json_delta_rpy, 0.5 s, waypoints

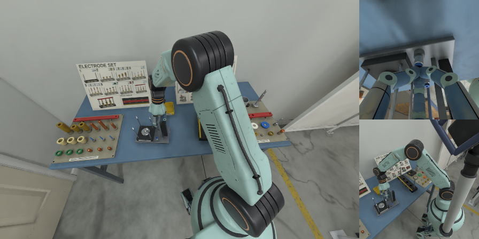R 446 139 927, -26 21 -94, -91 -37 17, 0, tips 0 -5 146, 4 4 146, -6 4 147. Base. Head -24 54. Camera 38 180 1521, 53 -24 -81, -41 -91 0

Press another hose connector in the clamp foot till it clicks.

{"arm": {"position": {"x": -0.9, "y": -0.1, "z": -8.9}, "rotation": {"roll": 0.0, "pitch": 0.1, "yaw": 0.0}, "grip": 0.10, "thumb": {"thumb_x": 0.0, "thumb_y": 16.0, "thumb_z": -9.5}, "index": {"index_x": -20.5, "index_y": -13.7, "index_z": -15.1}, "middle": {"middle_x": 20.6, "middle_y": -11.9, "middle_z": -14.8}}}
